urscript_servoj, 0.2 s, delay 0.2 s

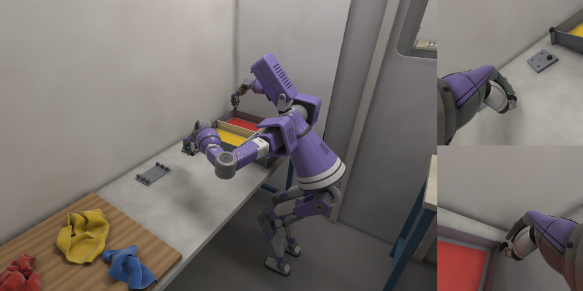R joints 126 53 -95 63 74 -56 33, 685 -423 904, 0 0 -100, 96 -29 0, 19, tips 15 30 124, 21 64 125, 4 64 125, -13 65 122. L joints 101 80 -59 119 69 -70 38, 503 323 931, -1 0 -100, -100 4 1, 11, tips 15 -34 124, 21 -61 125, 4 -59 126, -13 -54 122. Torso joints 329. Base. Camera -372 1278 1760, 50 -69 -52, -82 -57 -2
servoj([2.2044, 0.9335, -1.6553, 1.1057, 1.2847, -0.9837, 0.5715]) # right
rq_move(204) # right
set_thumb([0.015, 0.030, 0.124]) # right
set_index([0.021, 0.064, 0.125]) # right
set_middle([0.004, 0.064, 0.125]) # right
set_ring([-0.013, 0.065, 0.122]) # right
servoj([1.7598, 1.3986, -1.0311, 2.0845, 1.2125, -1.2244, 0.6629]) # left
rq_move(225) # left
set_thumb([0.015, -0.034, 0.124]) # left
set_index([0.021, -0.061, 0.125]) # left
set_middle([0.004, -0.059, 0.126]) # left
set_ring([-0.013, -0.054, 0.122]) # left
set_torso([0.329])
set_base([0.000, 0.000, 0.0000])

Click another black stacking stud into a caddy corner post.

servoj([2.2043, 0.9269, -1.6940, 1.0957, 1.2990, -0.9499, 0.5779]) # right
rq_move(171) # right
set_thumb([0.015, 0.024, 0.124]) # right
set_index([0.021, 0.071, 0.125]) # right
set_middle([0.004, 0.070, 0.125]) # right
set_ring([-0.013, 0.071, 0.122]) # right
servoj([1.7587, 1.3985, -1.0320, 2.0843, 1.2116, -1.2231, 0.6631]) # left
rq_move(255) # left
set_thumb([0.017, -0.052, 0.117]) # left
set_index([0.020, -0.047, 0.120]) # left
set_middle([0.004, -0.053, 0.123]) # left
